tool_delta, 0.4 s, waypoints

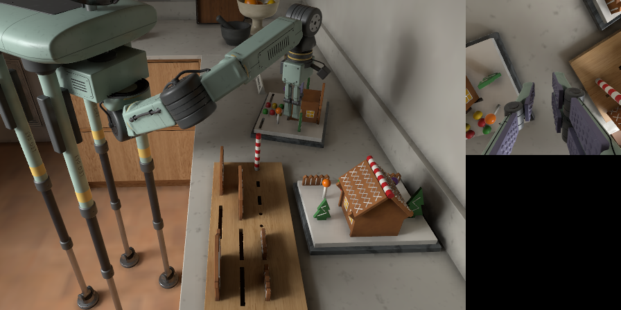R 175 513 932, 1 100 0, -56 1 -83, 21. Base. Camera 682, 0 59 81, 100 0 0

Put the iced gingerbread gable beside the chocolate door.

R529651495499499534500 B500500500
